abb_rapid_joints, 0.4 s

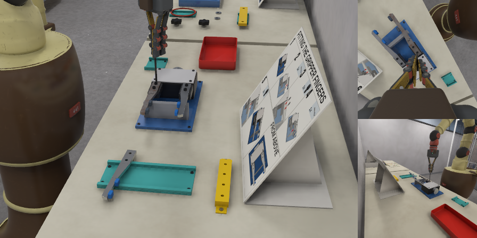R joints -10 -8 40 106 0 42 120, 455 77 177, -1 0 -100, -94 34 1, 4. Torso joints 254. Base. Camera 984 -1097 691, -32 80 -50, 93 36 -1
MoveAbsJ [-9.9,-8.1,40.1,105.9,0.5,42.5,119.7], vmax, fine, tool0;
g_MoveTo 3.9;
Set_torso [254.1];
Set_base [0.0,0.0,0.0];

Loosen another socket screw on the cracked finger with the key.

MoveAbsJ [-11.3,-7.8,40.1,105.8,-2.1,42.5,123.4], vmax, fine, tool0;
g_MoveTo 0.0;
Set_base [0.1,-0.2,0.0];
